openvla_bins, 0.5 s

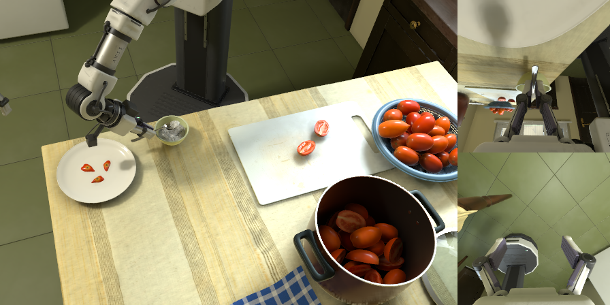R -657 -129 1235, -7 58 81, -90 -39 20, 96. L -214 -56 1179, 49 27 83, -44 -75 50, 6. Camera 1001, 7 -58 -81

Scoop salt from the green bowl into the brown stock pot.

128 128 128 128 128 128 255 127 129 129 137 142 118 0
